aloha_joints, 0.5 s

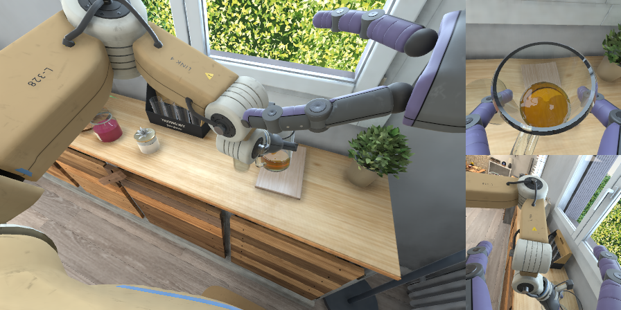R joints 95 25 -44 134 -61 -14 -161, 300 54 512, 27 94 -20, 92 -19 34, 126, tips 0 -74 146, 0 74 147. L joints 108 10 -115 111 -63 -45 -83, 514 86 216, 78 -15 -60, -9 -99 12, 86, tips 0 53 146, 0 -49 147. Torso joints 552. Camera 93 31 591, 63 28 -73, 40 -92 0
[1.885, 0.181, -1.999, 1.944, -1.095, -0.778, -1.455, 0.68, 0.000, 0.053, 0.146, 0.000, -0.049, 0.147, 1.649, 0.429, -0.767, 2.343, -1.058, -0.245, -2.808, 1.00, 0.000, -0.074, 0.146, 0.000, 0.074, 0.147, 0.552]

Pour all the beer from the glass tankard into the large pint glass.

[1.760, 0.165, -2.096, 1.807, -0.789, -0.848, -1.729, 0.56, 0.000, 0.024, 0.143, 0.000, -0.005, 0.137, 1.649, 0.429, -0.767, 2.347, -1.057, -0.247, -2.806, 1.00, 0.000, -0.074, 0.146, 0.000, 0.074, 0.147, 0.552]
